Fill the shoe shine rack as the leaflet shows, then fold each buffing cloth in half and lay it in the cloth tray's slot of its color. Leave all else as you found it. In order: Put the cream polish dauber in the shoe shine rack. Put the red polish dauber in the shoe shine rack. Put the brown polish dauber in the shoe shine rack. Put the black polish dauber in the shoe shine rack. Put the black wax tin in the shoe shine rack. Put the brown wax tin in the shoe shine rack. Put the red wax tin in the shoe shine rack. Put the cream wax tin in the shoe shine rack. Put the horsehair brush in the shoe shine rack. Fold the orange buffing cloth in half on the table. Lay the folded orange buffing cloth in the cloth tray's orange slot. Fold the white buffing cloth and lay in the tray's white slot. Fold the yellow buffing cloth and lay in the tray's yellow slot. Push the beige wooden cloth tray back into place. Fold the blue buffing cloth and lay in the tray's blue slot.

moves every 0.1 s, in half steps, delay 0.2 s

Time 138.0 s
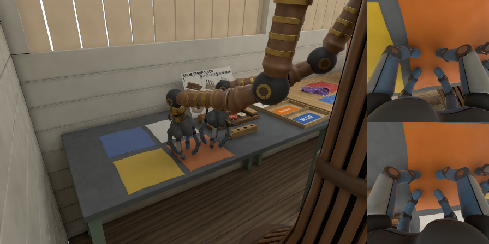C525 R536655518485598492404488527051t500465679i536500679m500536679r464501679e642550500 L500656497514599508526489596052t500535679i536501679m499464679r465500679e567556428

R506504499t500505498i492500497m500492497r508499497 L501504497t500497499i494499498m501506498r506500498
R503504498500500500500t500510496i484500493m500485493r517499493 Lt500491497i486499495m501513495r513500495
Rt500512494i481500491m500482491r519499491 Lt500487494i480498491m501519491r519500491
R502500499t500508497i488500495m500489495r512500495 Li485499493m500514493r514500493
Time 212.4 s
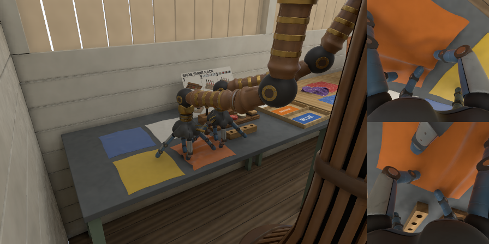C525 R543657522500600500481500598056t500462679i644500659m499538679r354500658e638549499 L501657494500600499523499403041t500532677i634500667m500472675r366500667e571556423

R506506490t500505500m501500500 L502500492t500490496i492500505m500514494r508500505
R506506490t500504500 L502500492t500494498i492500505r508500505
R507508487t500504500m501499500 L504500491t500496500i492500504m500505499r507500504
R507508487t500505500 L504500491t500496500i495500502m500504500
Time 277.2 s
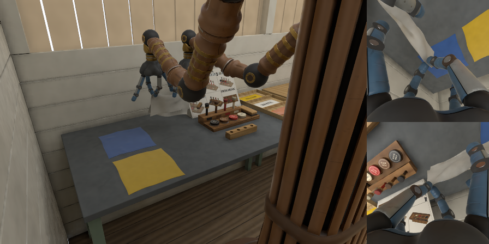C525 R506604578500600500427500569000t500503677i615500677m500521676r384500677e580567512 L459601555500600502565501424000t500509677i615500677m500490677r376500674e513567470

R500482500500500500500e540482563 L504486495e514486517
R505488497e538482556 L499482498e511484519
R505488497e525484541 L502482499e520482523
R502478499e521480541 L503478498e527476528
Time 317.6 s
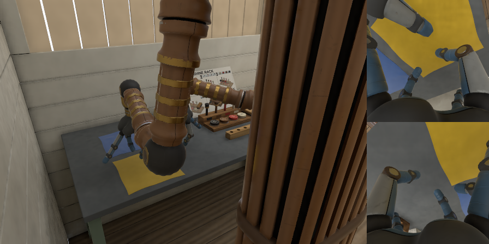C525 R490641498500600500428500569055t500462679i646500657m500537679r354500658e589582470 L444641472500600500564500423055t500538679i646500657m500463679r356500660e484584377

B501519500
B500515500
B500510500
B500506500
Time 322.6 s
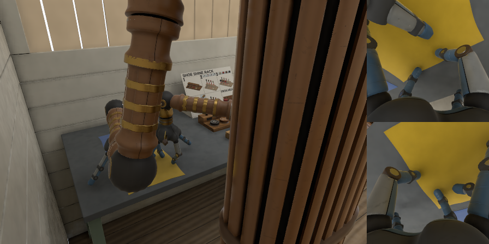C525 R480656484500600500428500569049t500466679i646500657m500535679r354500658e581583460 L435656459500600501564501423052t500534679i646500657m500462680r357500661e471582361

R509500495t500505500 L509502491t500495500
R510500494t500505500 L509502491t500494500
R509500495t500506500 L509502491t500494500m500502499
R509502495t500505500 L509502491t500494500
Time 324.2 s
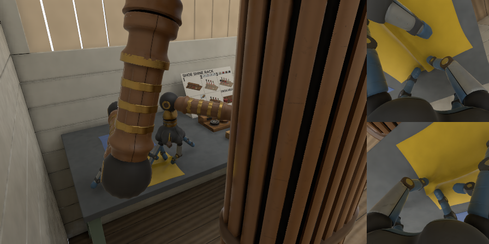C525 R484656480499600500428499569027t500491679i646500657m500538680r354500658e585585451 L439656455500600500564500423027t500507680i646500657m500461679r358500661e470580355

Rt500506500m500497499 Lt500493495i494500505m499514495r502500502
Rt500506497i499500501m500491497r501500501 Lt500493496i491500508m499514495r506500505
Rt500509494i495500504m500486495r505500504 Li492500507r508500506
Rt500509493i491500508m500485494r509500508 Lt500497499i492500506r509500506
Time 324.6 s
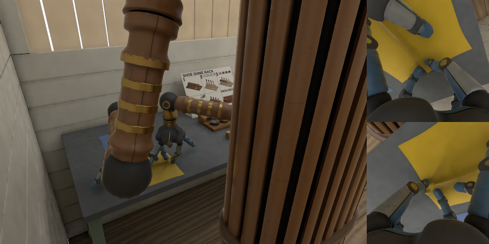C525 R485656480500600500428500569018t500496680i646500658m500533679r354500658e585585452 L439657455500600500564500423007t500499674i641500662m500473675r360500663e470580355

Li492500506r507500505
Rt500503498i492500506r508500506 Lt500498500i494500504m500502500r508500505
Ri492500506r508500506 Lr508500505
Ri492500506r508500506 Lr505500503
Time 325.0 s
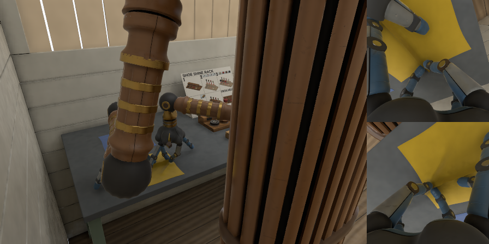C525 R484657480500600500428500569000t500503674i635500666m500523675r365500666e585585452 L439657455500600500564500423001t500497674i629500671m500476674r372500671e470580355

Ri492500505r508500505 Lt500497499i502500499m500503499r504500502
Ri496500503r504500503 Lt500497500r503500502
Lr503500502
Ri498500501r502500501 Lt500496500m500504499r503500501
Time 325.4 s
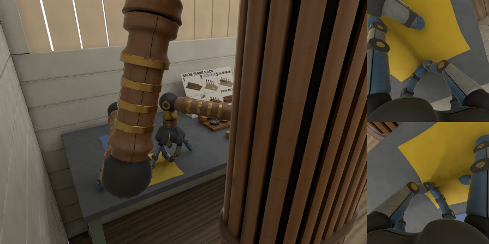C525 R484657480500600500428500569000t500503675i628500672m500523675r372500672e585585452 L439657455500600500564500423001t500496675i627500673m500476675r377500674e470580355

Ri500500499r500500499 Lr501500500
Lt500496499m500505498
Lm500507497r503500501
hold
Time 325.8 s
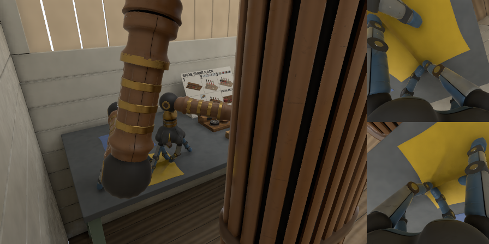C525 R484657480500600500428500569000t500503675i623500675m500523675r377500675e585585451 L439657455500600500564500423000t500495676i628500672m500475676r379500675e470580355

hold
R502496499 L502496499r503500501
R502492499 L502492499
R504488500 L502488499
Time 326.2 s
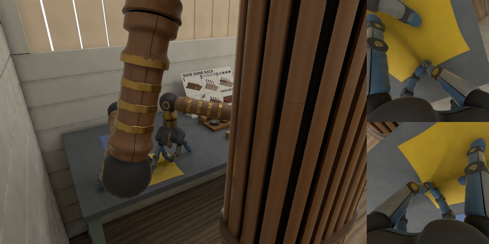C525 R484656480500600500428500569000t500503675i623500675m500523675r377500675e585585452 L439656455500600500564500423000t500494676i628500672m500475676r383500677e470580355

R504486500 L502484499
R502482499 L503480498
R501478502 L504478500
R503478501 L503478501
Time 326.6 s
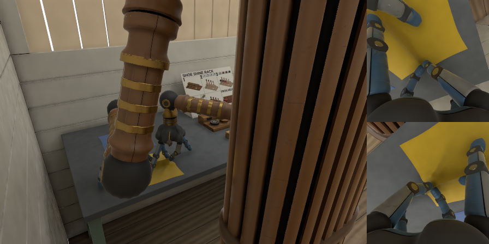C525 R484654480500600500428500569000t500503675i623500675m501523675r377500675e585585451 L439653455500600500564500423000t500495677i628500672m500475676r384500677e470580355

R502478499 L502478499
R502478499 L502478499
R503478501 L503480501e495500503
R501482502 L503482501
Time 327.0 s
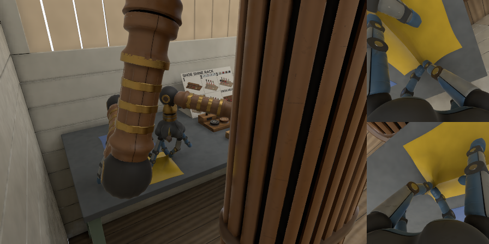C525 R484649480500600500428500569000t500503675i623500675m501523675r377500675e585585452 L439649455500600500564500423000t500495677i628500672m500475676r384500677e470580355

R501486502 L503486501
R502490499 L503490501
R503494498 L503492498
hold
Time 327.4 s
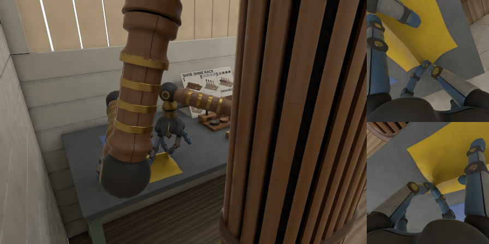C525 R484646481500600500428500569000t500503675i623500675m501523675r377500675e584585453 L439646455500600500564500423000t500495677i628500672m500475676r384500677e469580355

R502498499
hold
hold
hold
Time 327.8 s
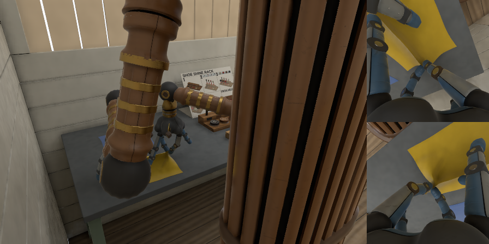C525 R484646480500600500428500569000t500503675i623500675m501523675r377500675e584585453 L439646455500600500564500423000t500495677i628500672m500475676r384500677e469580355

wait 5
Lr507500503
hold
Lr507500503
Lr507500502
Lr507500502
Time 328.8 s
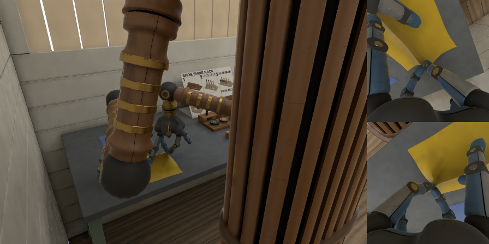C525 R484646480500600500428500569000t500503675i623500675m501523675r377500675e584585453 L439646455500600500564500423000t500495677i628500672m500475676r391500680e469580355

Lr507500502
Lr507500502
Lr507500502
Lr507500502
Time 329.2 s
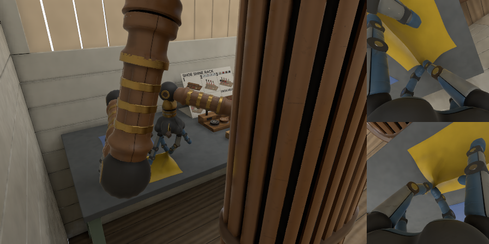C525 R484646480500600500428500569000t500503675i623500675m501523675r377500675e584585453 L439646455500600500564500423000t500495677i628500672m500475676r399500682e469580355

Lr507500502
Lr507500501
Lr507500501
Lr507500501
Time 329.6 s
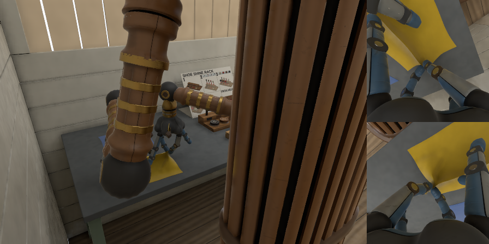C525 R484646480500600500428500569000t500503675i623500675m501523675r377500675e584585453 L439646455500600500564500423000t500495677i628500672m500475676r407500684e469580355

Lr507500501
Lr507500501
Lr507500501
Lr507500501
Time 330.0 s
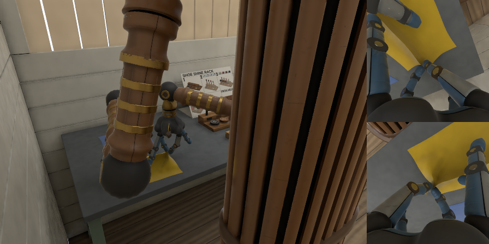C525 R484646480500600500428500569000t500503675i623500675m501523675r377500675e584585453 L439646455500600500564500423000t500495677i628500672m500475676r416500685e469580355

Lr506500501
Lr505500500
hold
hold
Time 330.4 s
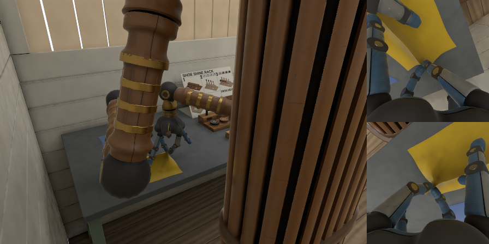C525 R484646480500600500428500569000t500503675i623500675m501523675r377500675e584585453 L439646455500600500564500423000t500495677i628500672m500475676r424500686e469580355

Lr502500500
Lr502500500
hold
hold
Lr502500500
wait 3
Lr501500499
hold
hold
Lr502500499
hold
Lr503500500
Lr503500499
hold
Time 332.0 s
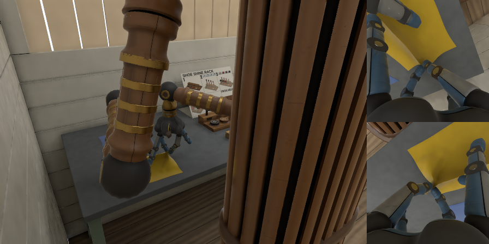C525 R484646480500600500428500569000t500503675i623500675m501523675r377500675e584585453 L439646455500600500564500423000t500495677i628500672m500476676r435500683e469580355

hold
Lr503500499
hold
Lr503500499
Lr503500499
R502494499 L502494499r503500499
R502490499 L502490499r503500499
R504482500 L503482501r503500499
R504474500 L503474501
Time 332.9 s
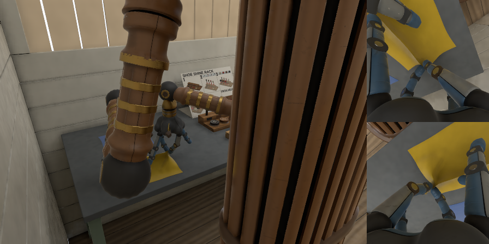C525 R484645480500600500428500569000t500503675i623500675m501523675r377500675e584585453 L439645455500600500564500423000t500495677i628500672m500476676r439500682e469580355

R504468500 L502466499r503500499
R502464499 L502464499
R500462500 L503462501r502500499
R501462502 L504462500r502500499
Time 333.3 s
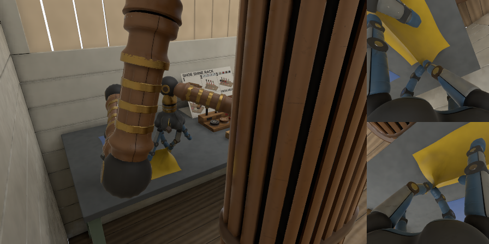C525 R484637480500600500428500569000t500503675i623500675m501523675r377500675e584585453 L439637455500600500564500423000t500495677i628500672m500476676r442500681e470581356

R503462501 L504462500r502500499e498502508
R504462500 L502464499r502500499
R503462501 L502464499r502500499
R502464499 L503464498
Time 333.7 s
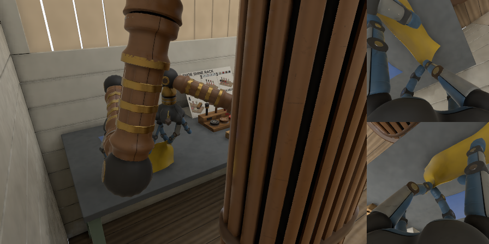C525 R484629481500600500428500569000t500503675i623500675m501523675r377500675e583584456 L439629455500600500564500423000t500496677i628500672m500476676r444500679e470581357

R502464499 L502462499
R504464500 L500462500
R504470503 L502470499
R503480501 L502480499
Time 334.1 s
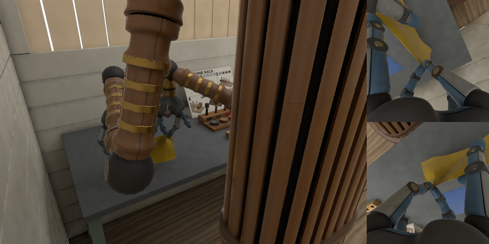C525 R484622481500600500428500569000t500503675i623500675m501523675r377500675e581584459 L439622455500600500564500423000t500496677i628500672m500476676r445500679e471582360

R497480499e495494532 L502484499e495500507
R493478499501500502500e501486564 L503486498e488498502
R502484503500500500500e512482583 L503486498e482496501
R511488503e511482574 L503484498e464490493
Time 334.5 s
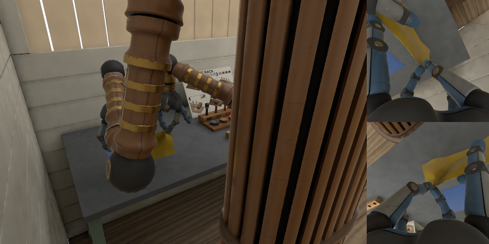C525 R483617481499600501428499569000t500503675i623500675m501523675r377500675e581582466 L439618455500600500564500423000t500496677i628500672m500476675r445500679e470582361

R510484501e505484554 L503480498e442482487
R505484497e499486539 L503480498e449484492
R503488498e499490531 L502484499e472492499
Le489498501
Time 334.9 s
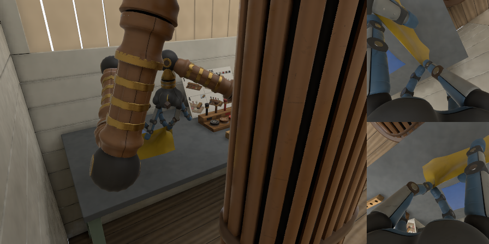C525 R484614481500600501428499569000t500503675i623500675m501523675r377500675e582579478 L439614454500600500564500423000t500496677i628500672m500476675r445500679e460579359

hold
hold
hold
R502498499 L502498499
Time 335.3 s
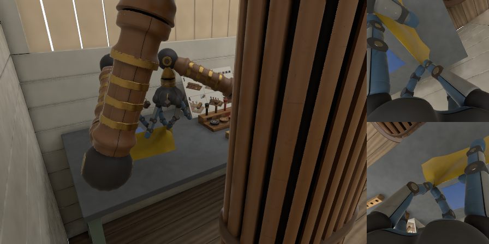C525 R484614481500600500428500569000t500503675i623500675m501523675r377500675e582578480 L439614455500600500564500423000t500496677i628500672m500476675r445500679e459578358

hold
hold
hold
hold
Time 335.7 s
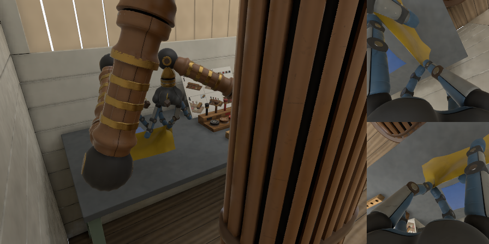C525 R484614481500600500428500569000t500503675i623500675m501523675r377500675e582578480 L439614455500600500564500423000t500496677i628500672m500476675r445500679e459578359

hold
hold
hold
hold
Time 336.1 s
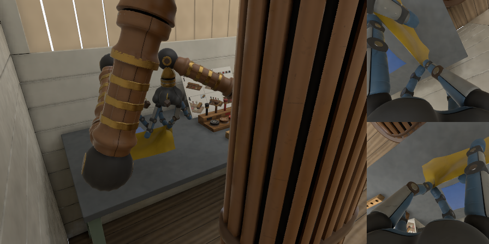C525 R484614481500600500428500569000t500503675i623500675m501523675r377500675e582578480 L439614455500600500564500423000t500496677i628500672m500476675r445500679e459578359

hold
hold
B500499500
B500496500
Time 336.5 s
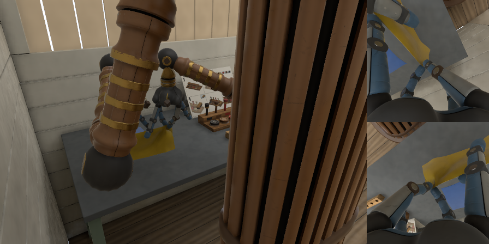C525 R484614481500600500428500569000t500503675i623500675m501523675r377500675e582578480 L439614455500600500564500423000t500496677i628500672m500476675r445500679e459578359

B500491500
B500485500
B500479500
B500474500
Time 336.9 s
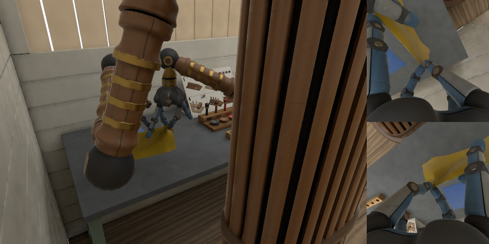C525 R488614484500600500428500569000t500503675i623500675m501523675r377500675e586578482 L443614457501600500564500423000t500496677i628500672m500476675r445500679e462578361

B499469500
B499465500
B500461500
B500456500
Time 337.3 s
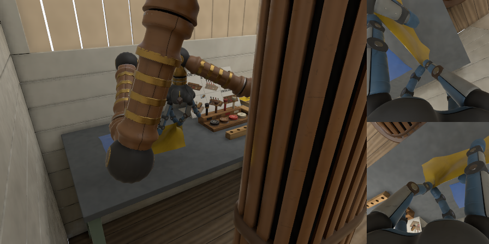C525 R501614491500600500428500569000t500503675i623500675m501523675r377500675e597578489 L456614464500600500564500423000t500496677i628500672m500476675r445500679e474578367

B499452500
B499448500
B499444500
B500440500
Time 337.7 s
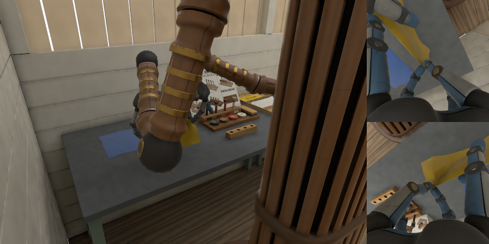C525 R517614500500600500428500569000t500503675i623500675m501523675r377500675e615578499 L472614473500600500564500423000t500496677i628500672m500476675r445500679e492578378

B500438500
B499435500
B499433500
B499431500
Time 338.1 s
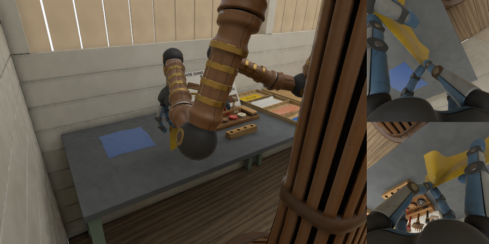C525 R544614516500600500428500569000t500503675i623500675m501522675r377500675e639578513 L499614489500600500564500423000t500496677i628500672m500476675r445500679e516578391

B499430500
B499428500
B499427500
B499427500
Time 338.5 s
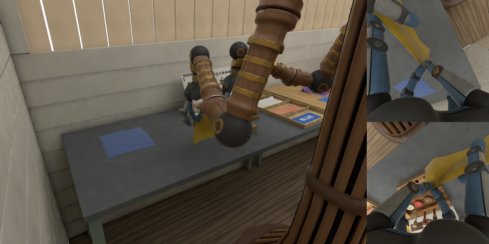C525 R568614529500600500428500569000t500503675i623500675m501522675r377500675e666578528 L523614503500600500564500423000t500496677i628500672m500476675r445500679e543578407

B500427500
B500427500
B499427500
B499429500
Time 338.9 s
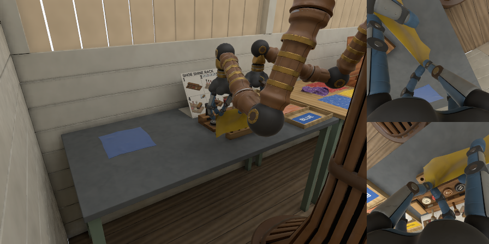C525 R596614546500600500428500569000t500503675i623500675m501522675r377500675e694578545 L551614519500600500564500423000t500496677i628500672m500476675r445500679e571578423

B499431500
B499432500
B499434500
B499437500
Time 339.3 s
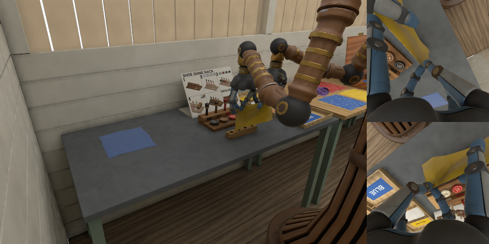C525 R626614563500600500428500569000t500503675i623500675m501522675r377500675e721578560 L581614536500600500564500423000t500496677i628500672m500476675r445500679e597578438

B499440500
B500443500
B500447500
B499451500
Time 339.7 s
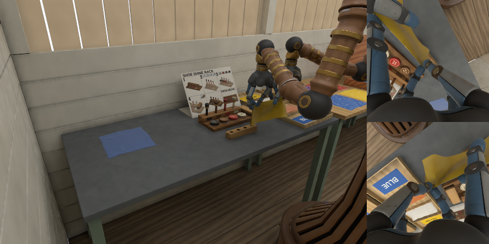C525 R646614575500600500428500569000t500503675i623500675m501522675r377500675e744578573 L601614548500600500564500423000t500496677i628500672m500476675r445500679e621578452

B499455500
B500459500
B500464500
B499469500
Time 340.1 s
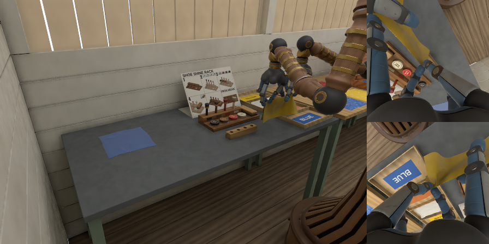C525 R665613586500600500428500569000t500503675i623500675m501522675r377500675e762578584 L621614559500600500564500423000t500496677i628500672m500476675r445500679e638578462

B499473500
B500478500
B500484500
B500489500
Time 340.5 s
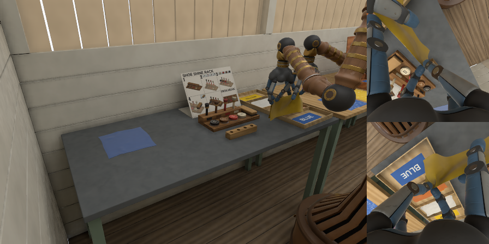C525 R674613591500600500428500569000t500503675i623500675m501522675r377500675e772578590 L629614564500600500564500423000t500496677i628500672m500476675r445500679e649578468

B500494500
hold
hold
hold
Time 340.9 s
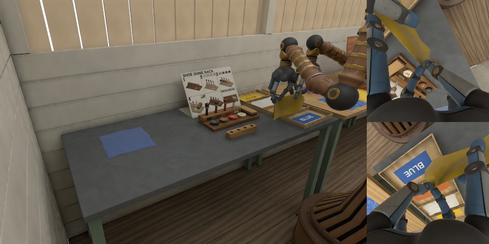C525 R677614592500600500428500569000t500503675i623500675m501522675r377500675e775578591 L632614566500600500564500423000t500496677i628500672m500476675r445500679e652578469

hold
hold
hold
hold
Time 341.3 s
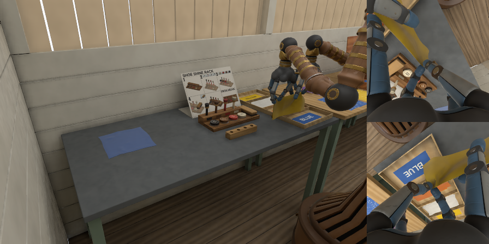C525 R677614592500600500428500569000t500503675i623500675m501522675r377500675e775578591 L632614565500600500564500423000t500496677i628500672m500476675r445500679e652578469

hold
hold
hold
hold
